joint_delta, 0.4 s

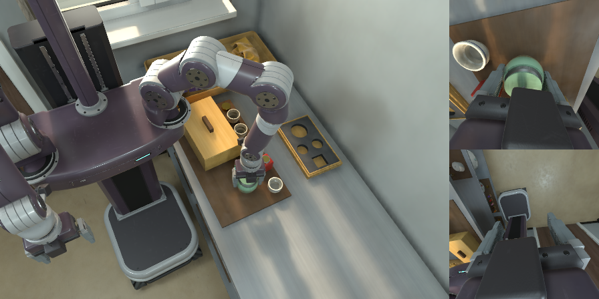R joints -4 -8 31 125 0 33 4, 305 -171 311, 0 0 -100, 0 -100 0, 94. L joints 46 46 40 105 1 -11 -68, 242 377 45, 0 0 -100, -37 -93 0, 78. Torso joints 810. Base. Camera 663 34 1107, -46 27 -85, 46 88 3

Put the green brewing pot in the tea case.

R501500500500500500499500 L499482497514502507499490 B500500500
